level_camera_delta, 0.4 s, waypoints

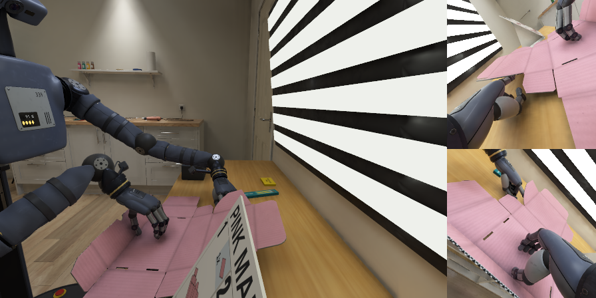R -205 358 529, 5 100 -2, 100 -5 5, 40, tips 14 18 124, 20 71 124, 4 76 125, -12 77 122, -27 79 109. L 3 388 664, 9 94 -33, -26 34 90, 0, tips 33 -77 95, 25 -140 102, 5 -40 64, -10 -38 59, -22 -38 57. Base. Camera 376, 0 22 98, 100 -2 0

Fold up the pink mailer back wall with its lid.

R499513498498500508503t501500500i500505501m500501500r500500500l500500500 L502501500500500500501t500500500i503495494m500500501r499501500l500500500 B500500500
